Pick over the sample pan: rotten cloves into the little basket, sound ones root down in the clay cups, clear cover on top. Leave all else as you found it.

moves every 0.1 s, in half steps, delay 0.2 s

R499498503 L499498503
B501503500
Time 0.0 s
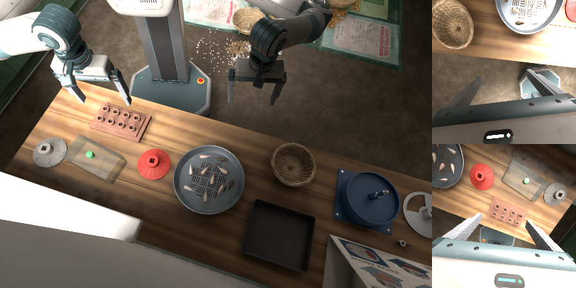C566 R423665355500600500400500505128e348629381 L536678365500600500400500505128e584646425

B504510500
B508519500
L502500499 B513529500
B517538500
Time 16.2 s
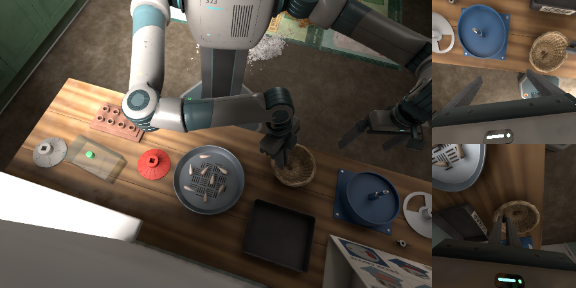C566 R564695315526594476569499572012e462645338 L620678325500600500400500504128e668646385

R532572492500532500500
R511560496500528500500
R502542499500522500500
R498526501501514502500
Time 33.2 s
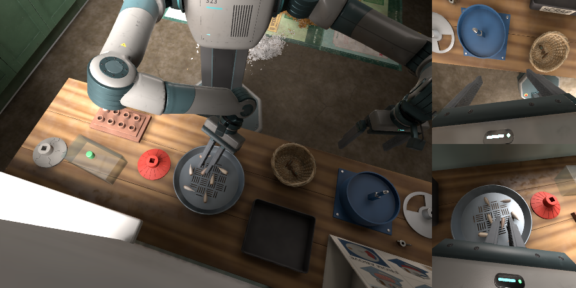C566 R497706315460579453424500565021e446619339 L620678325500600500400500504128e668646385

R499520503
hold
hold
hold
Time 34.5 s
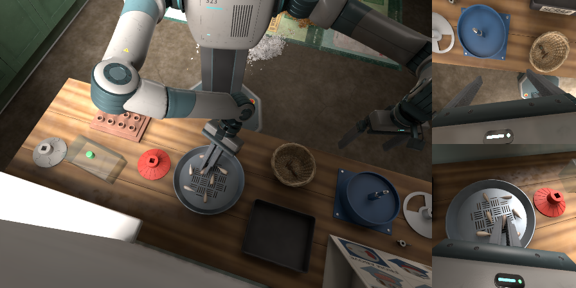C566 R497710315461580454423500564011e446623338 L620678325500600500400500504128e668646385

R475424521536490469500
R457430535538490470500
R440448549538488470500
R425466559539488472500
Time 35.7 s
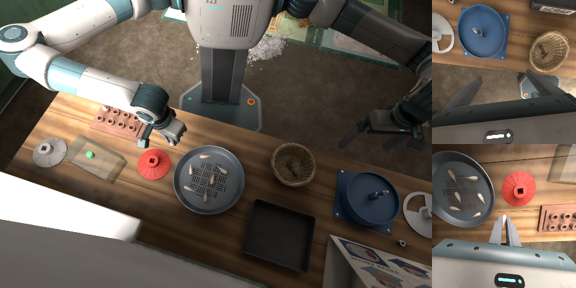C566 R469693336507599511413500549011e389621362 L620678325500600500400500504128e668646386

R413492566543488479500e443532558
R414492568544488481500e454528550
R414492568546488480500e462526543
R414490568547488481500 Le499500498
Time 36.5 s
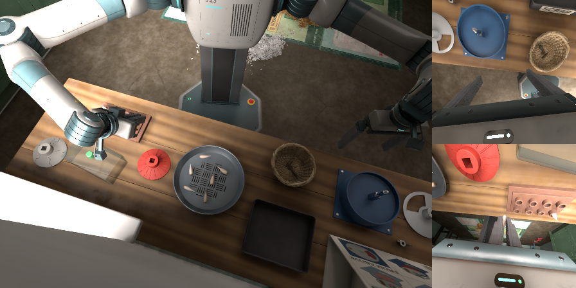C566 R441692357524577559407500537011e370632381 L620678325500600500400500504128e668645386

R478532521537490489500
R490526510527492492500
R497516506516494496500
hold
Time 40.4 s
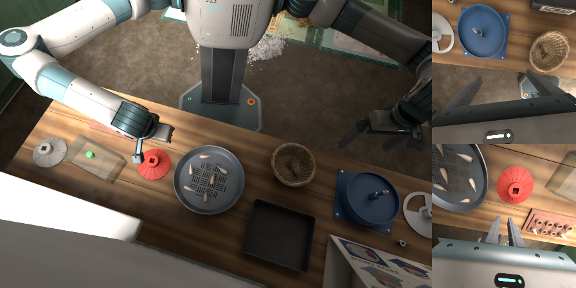C566 R464693337506596526403499524021e387625363 L620678325500600500400500504128e668646386

R592498434450496509500e580474450
R589500433450496509500e585476451
R590502435450496509500e589480454
R590506435452494508500e593490454
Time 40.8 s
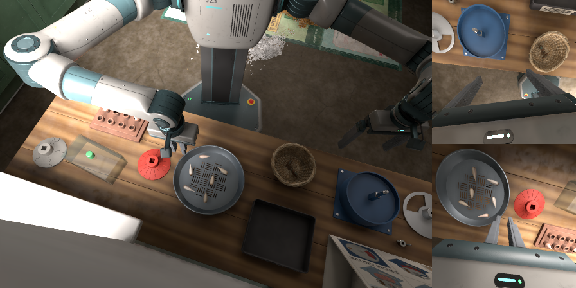C566 R479693325499600500402499522021e400621354 L620678325500600500400500504128e668645386

R589512433452494508500
R580522438452494508500
R567538447450496509500
R544544464452496508500
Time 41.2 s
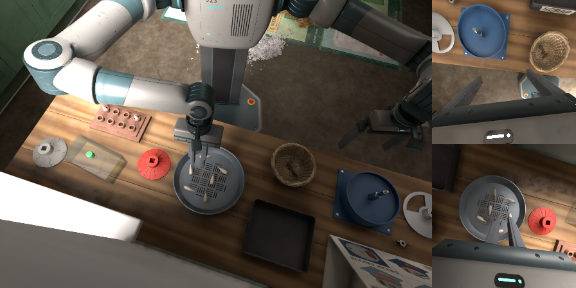C566 R494694314494596473402500519021e415618347 L620678325500600500400500504128e668645386

R524544482454496507500
R508534493463496504500
R503522501474496503500
hold
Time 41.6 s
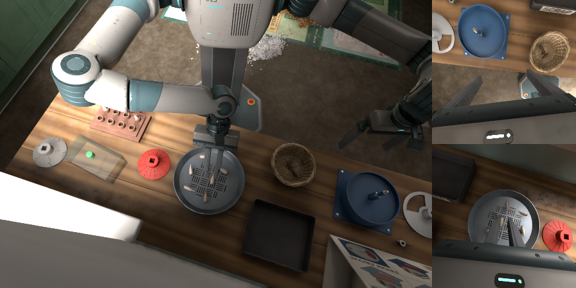C566 R503700307491585448401499517021e427622342 L620678325500600500400500504128e668645386

R499504503
hold
hold
hold
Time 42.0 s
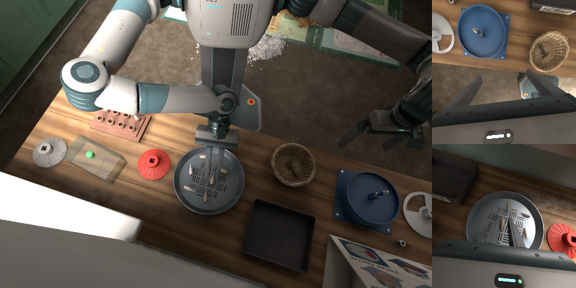C566 R504703307491579439401500515021e429625341 L620678325500600500400500504128e668645386

R499512503
R501526502
R501538502
R501538502
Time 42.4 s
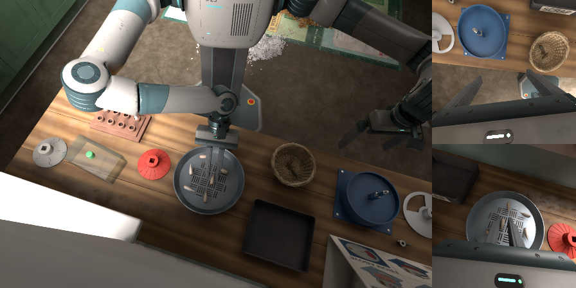C566 R504704307491579439401500515021e429625341 L620678325500600500400500504128e668645386

R499530503
R499518503
hold
hold
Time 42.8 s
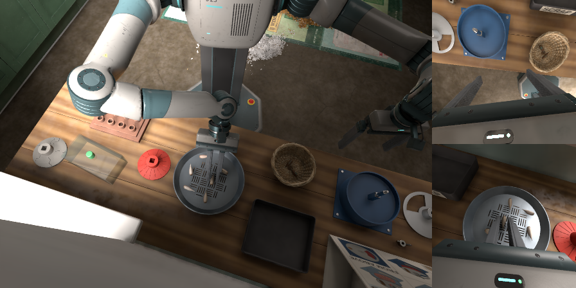C566 R504710307491579439401500515021e430629340 L620678325500600500400500504128e668645386

R498500501
hold
hold
R498498501500500500488
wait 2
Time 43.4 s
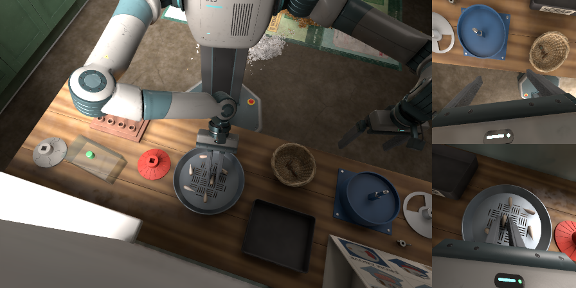C566 R504711307491579439401500515021e431630340 L620678325500600500400500504128e668645386

R499498503498500501497
R496488502506502499500
R496470502519506497500
R491444505530508493500
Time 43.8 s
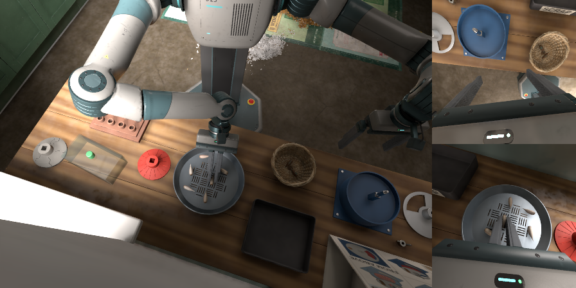C566 R504711307491579439401500515011e431630340 L620678325500600500400500504128e668645386

R484420513541510491500
R465416528544512489500
R439428547548512488500
R416452567548512488500
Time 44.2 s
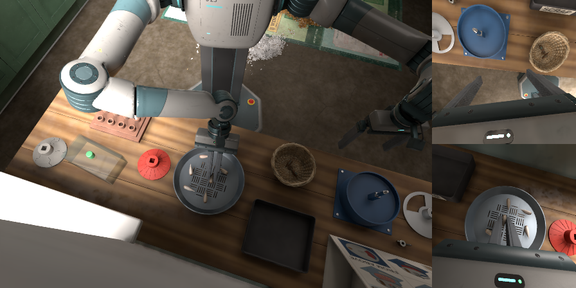C566 R503704307490586450402500519011e427625341 L620678325500600500400500504128e668645386

R399470578548512488500
R393484584550512487500
R391492584549512485500e388512561
R389494585549512485500
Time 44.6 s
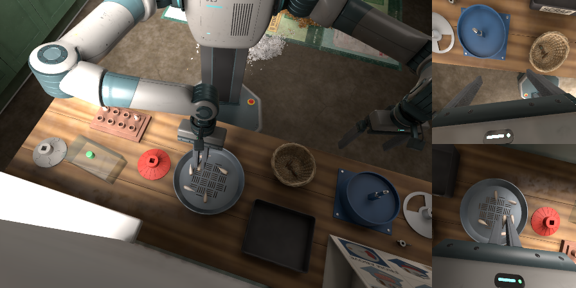C566 R492695316494597475403500526011e413619348 L620678325500600500400500504128e668645386

R389494585549512485500
R388494584549512485500
R388496584548512483500
R388496582546512484500
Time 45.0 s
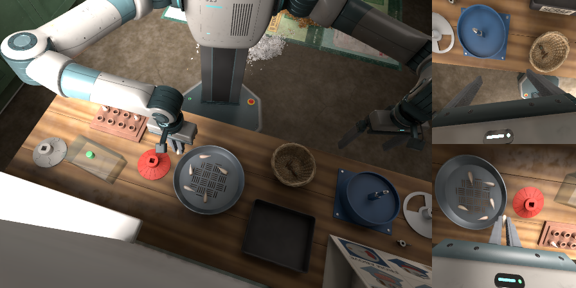C566 R474694329501600502405501532011e394621358 L620678325500600500400500504128e668645386

R389494581545512482500
R389492581547512481500e423528585
R390488583546512480500e431526586
R391490584546512480500e437526585
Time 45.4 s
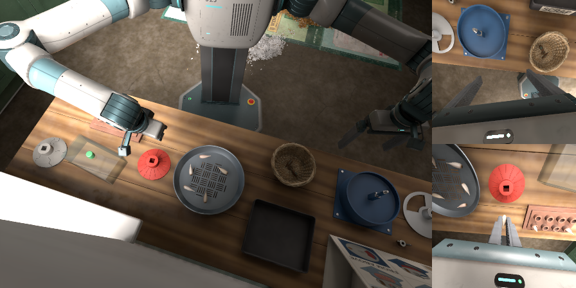C566 R456693342512596527408501539011e378627372 L620678325500600500400500504128e668645386

R392492582545512478500 Le497504495
R398500576545512478500e454530575
R406510570545510478500
R428516555542510477500
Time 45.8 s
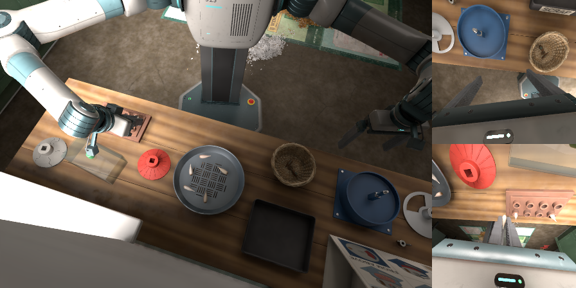C566 R438691355525583549411501545011e366631387 L620678325500600500400500504128e668645386

R451528540540510478500
R472530524533510482500
R486526512525506487500
R494516506514504492500
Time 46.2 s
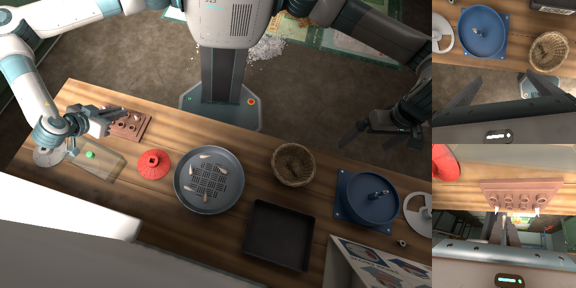C566 R425694364539565565414501551011e361637396 L620678325500600500400500504128e668645386

hold
R501502502502500499500
hold
hold
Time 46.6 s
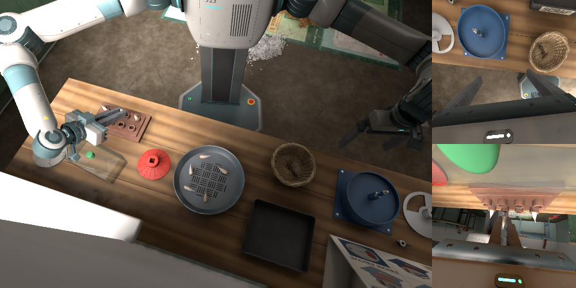C566 R423698365545555571416500554011e361640395 L620678325500600500400500504128e668645386

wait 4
R501498502
hold
hold
R504504503
R505508504
R505514504
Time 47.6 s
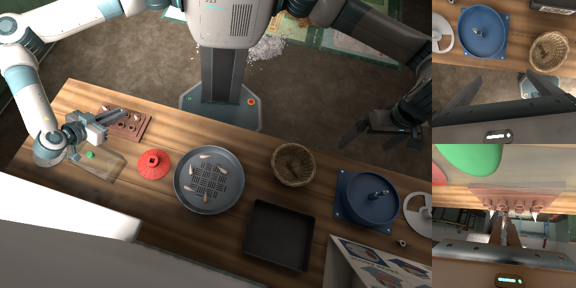C566 R423698365545554571416500554011e362641394 L620678325500600500400500504128e668645386

R504516503
R501516502
R501514502
R501510502
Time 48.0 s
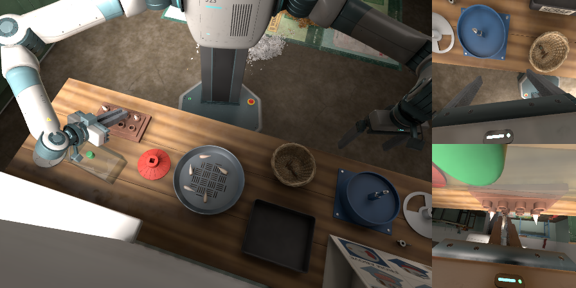C566 R424700366545554571416500554011e362641394 L620678325500600500400500504128e668645386

hold
hold
hold
R501498502500500500515
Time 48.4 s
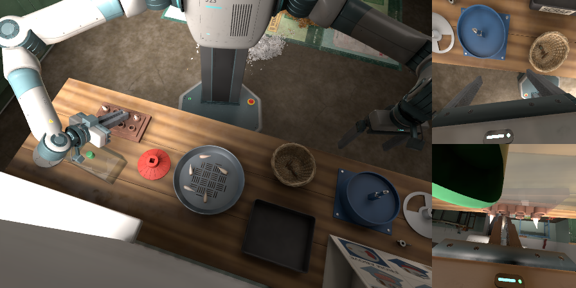C566 R424702366545554571416500554011e362642394 L620678325500600500400500504128e668645386

R501498502500500500510
hold
hold
R498496501
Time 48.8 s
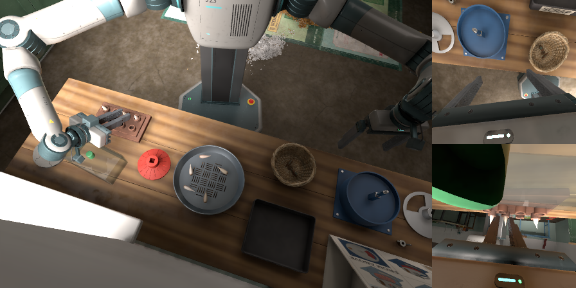C566 R424702366545554571416500554021e362642394 L620678325500600500400500504128e668645386

R499478498491492505500
R501460493482482510500
R515444485474474514500
R530442477469470515500e521454459
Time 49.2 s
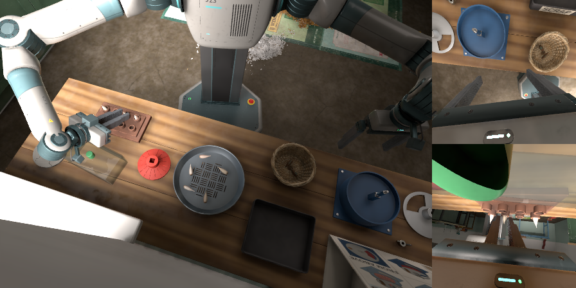C566 R424700365543556571415500552021e362642394 L620678325500600500400500504128e668645386

R552456469467468516500
R568472463466466514500
R578488460466466512500
R583494457465466510500
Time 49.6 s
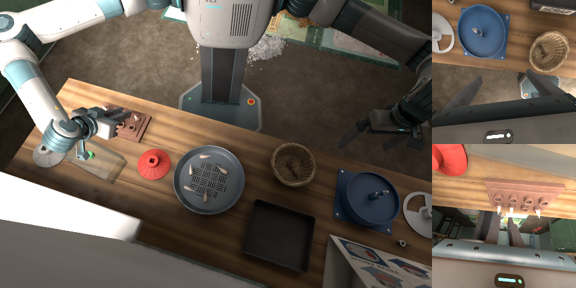C566 R429692361526571566407500537021e364635389 L620678325500600500400500504128e668645386

R585500456464468508500e559476424
R587502455464468506500e561476428
R587502455463468504500e561476432
R585502456462466502500e561480437
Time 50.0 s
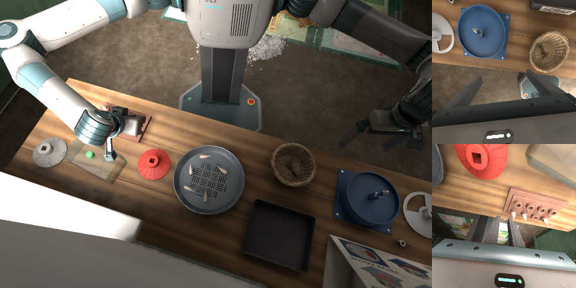C566 R443692354510584554402500518021e373631377 L620678325500600500400500504128e668645386

R582500455462466500500e561480441
R582500458463466500500e559484445
R581500456464468497500e557484450 Le498502496
R580500454463468495500
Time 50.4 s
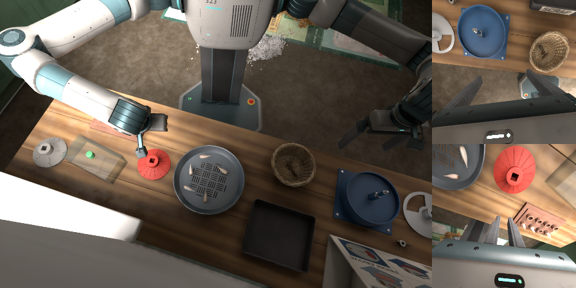C566 R457692346499593536400500499021e383627367 L620678325500600500400500504128e668646385

R581502456462468493500
R581500456464468492500
R582500458463466491500
R582502458464466488500
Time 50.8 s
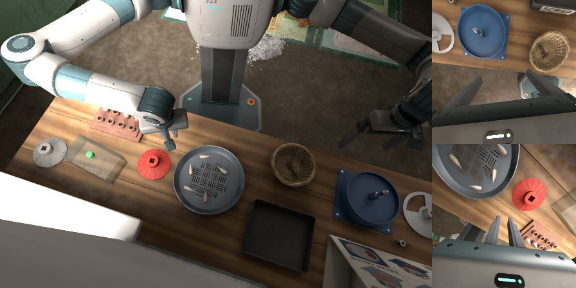C566 R471692339497599516402500481021e392625359 L620678325500600500400500504128e668646386

R582502458466466487500
R583500457465468485500
R583500457466468484500e534508479
R583502457465468482500e527514483
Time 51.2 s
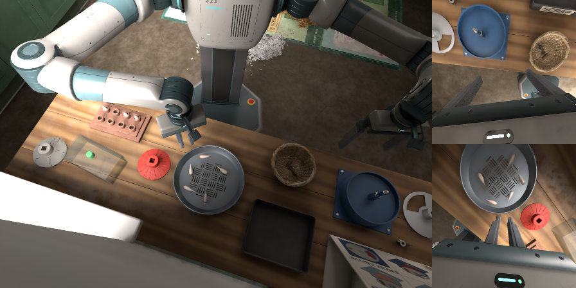C566 R484693332501600496407500462021e400625354 L620678325500600500400500504128e668646385

R581502456467466482500e522520486
R581502456468466479500e517528489
R581506456470466478500
R579512457470466475500
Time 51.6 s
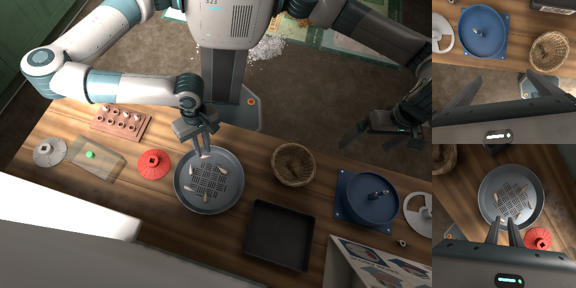C566 R498693324513597479416499446021e405626351 L620678325500600500400500504128e668646385

R568524463472466474500
R556534469471468472500
R537544480474468473500
R520546491477470474500
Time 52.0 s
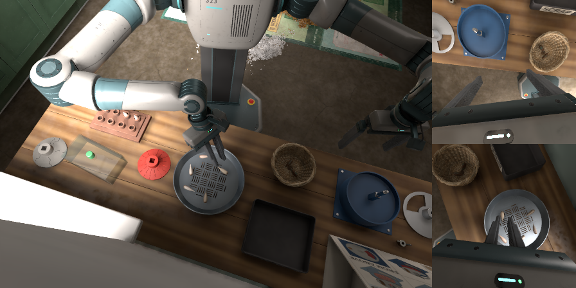C566 R511696318530590469428500431021e407633349 L620678325500600500400500504128e668646385

R508536498481476478500
R501524502487484484500
hold
R499504503497496495500
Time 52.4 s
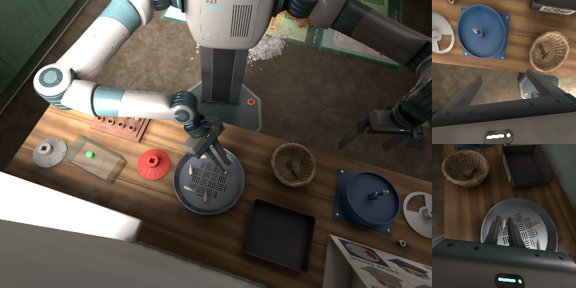C566 R515703315547581464440500420021e400644353 L620678325500600500400500504128e668646385

hold
hold
hold
hold
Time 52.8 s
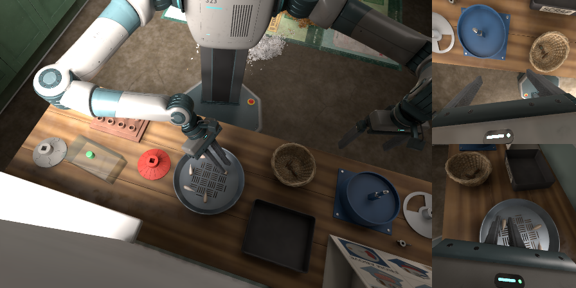C566 R515704316551578464442500418021e398648355 L620678325500600500400500504128e668646386

hold
R496512500
R493524499
R493536499
R496536500
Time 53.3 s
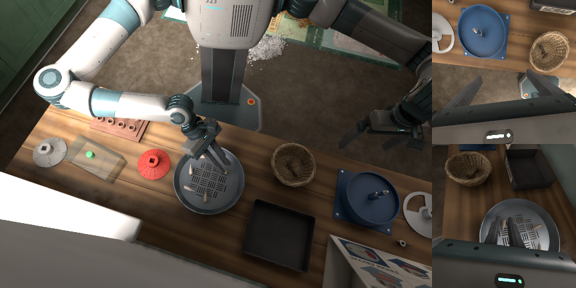C566 R515705315551578464442500418021e397648356 L620678325500600500400500504128e668646385

R498528501
R498518501
hold
hold
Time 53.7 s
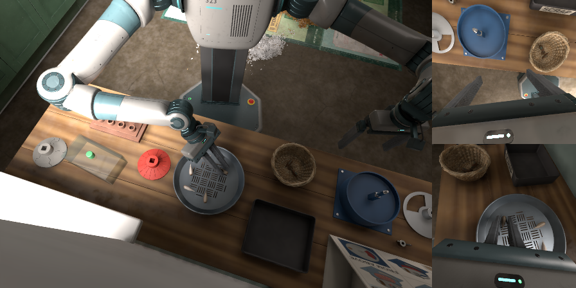C566 R514710315551578464442500418021e397652357 L620678325500600500400500504128e668646385

hold
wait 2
R499500503500500500488
hold
hold
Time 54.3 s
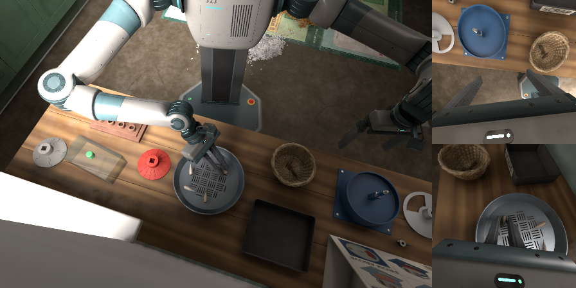C566 R514711315551578464442500418021e397652357 L620678325500600500400500504128e668646385

R498498501500500500497
hold
R498498501500500500497
R498494501501502502497
R499480503508506510497
R497458504514514517500
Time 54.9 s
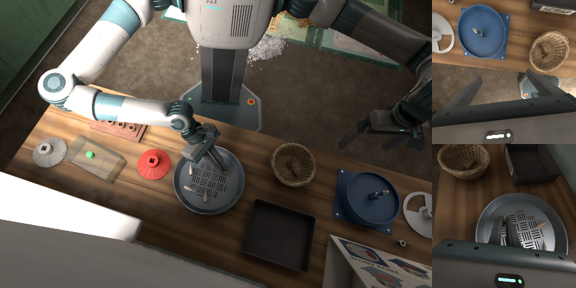C566 R514711315551578464442500418011e397652357 L620678325500600500400500504128e668646385

R489432508521520525500
R477416517523522530500
R451418531526524531500
R425432546528524530500
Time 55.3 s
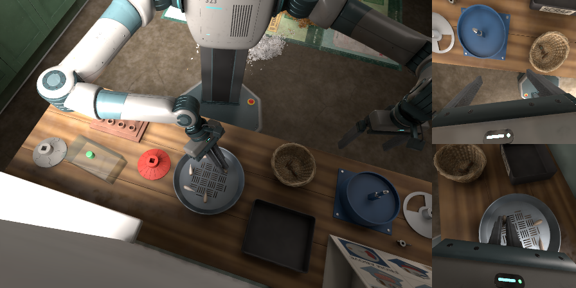C566 R514704315540585467436501423011e402646353 L620678325500600500400500504128e668646385

R403456555530526529500e489426508
R390476558531526528500e473444517
R385490561533524527500e470458521
R383494562535524526500
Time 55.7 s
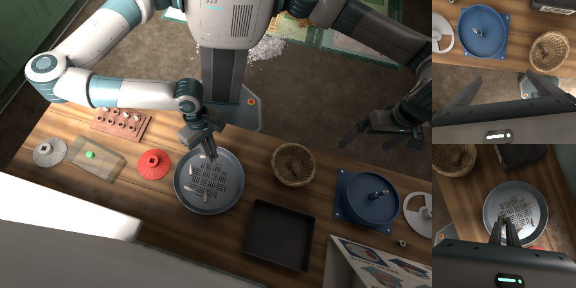C566 R502694322521595476426500433011e404631351 L620678325500600500400500504128e668646385

R384496563537524526500
R384496563536526524500
R386496562538526523500
R389494563538526523500
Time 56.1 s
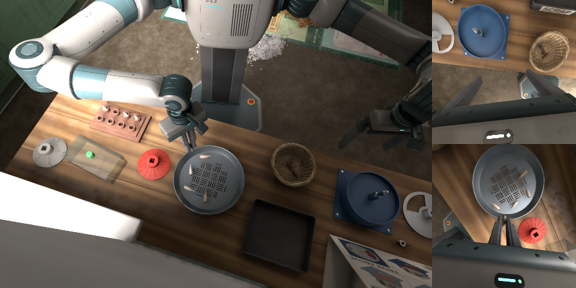C566 R484693331505600493417500444011e398625355 L620678325500600500400500504128e668645386

R390494565538526520500e459494534
R391494567540524519500e456496536
R388494566539524517500
R388492566541524516500
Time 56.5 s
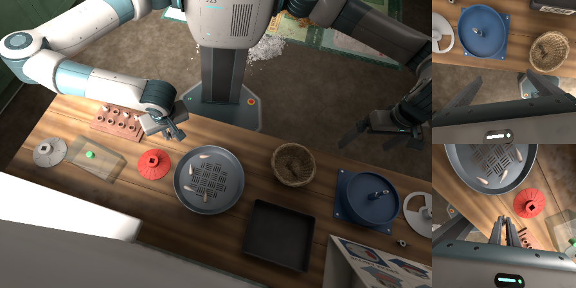C566 R466693341494599514410500457011e391624360 L620678325500600500400500504128e668645386

R388494566540526515500
R388494566542526514500e448510551
R387494564541524512500e450492555
R389494563542524509500e453488555
